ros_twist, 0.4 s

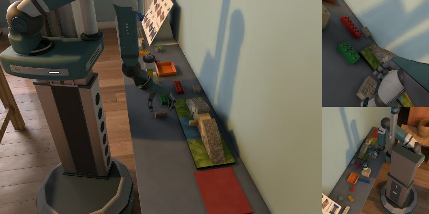R -12 452 842, 14 5 -99, -33 94 0, 67, tips 15 6 125, 21 87 126, 4 88 126. Base. Camera 887 553 1565, -78 -9 -62, -12 99 1

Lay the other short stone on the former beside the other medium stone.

twist: {linear: {x: 0.001, y: -0.002, z: -0.041}, angular: {x: 0.00, y: 0.00, z: 0.00}}
gripper: {position: 0.067}
thumb: {thumb_x: 0.000, thumb_y: 0.000, thumb_z: 0.000}
index: {index_x: 0.000, index_y: 0.000, index_z: 0.000}
middle: {middle_x: 0.000, middle_y: 0.000, middle_z: 0.000}
cmd_vel: {linear: {x: 0.000, y: 0.000}, angular: {z: 0.000}}
